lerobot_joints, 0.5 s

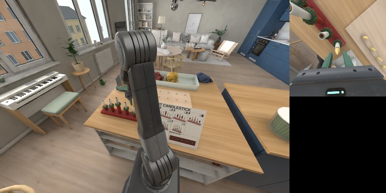R joints -42 33 92 0 55 166, 446 258 204, 0 0 -100, 83 -57 0, 34. Torso joints 544. Base. Head 15 40. Camera -86 24 755, 74 19 -65, 25 -97 0
{"j1.pos": -41.8, "j2.pos": 32.5, "j3.pos": 92.1, "j4.pos": -0.1, "j5.pos": 55.2, "j6.pos": 166.3, "grip.pos": 31, "t1.pos": 543.7, "forward.pos": 0.0, "left.pos": 0.0, "turn_left.pos": 0.0, "pan.pos": 14.7, "tilt.pos": 40.1}

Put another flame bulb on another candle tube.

{"j1.pos": -34.0, "j2.pos": 25.3, "j3.pos": 88.2, "j4.pos": 0.0, "j5.pos": 66.1, "j6.pos": 140.9, "grip.pos": 31, "t1.pos": 543.7, "forward.pos": -0.1, "left.pos": 0.0, "turn_left.pos": 0.0, "pan.pos": 14.5, "tilt.pos": 40.1}
